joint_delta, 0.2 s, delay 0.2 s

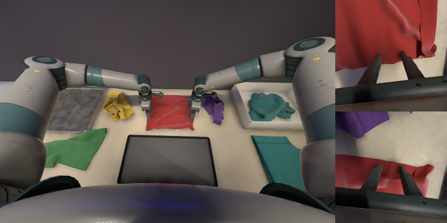R joints 91 26 -126 102 -97 55 -2, 564 -146 13, 0 0 -100, -98 18 0, 49. L joints 81 30 -110 101 77 -68 -12, 562 134 13, 0 0 -100, -100 -3 0, 55. Torso joints 763. Base. Camera 126 2 677, 57 2 -82, 3 -100 0

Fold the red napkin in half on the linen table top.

R498500499498499499503504 L497500499498498503498508 B500500500
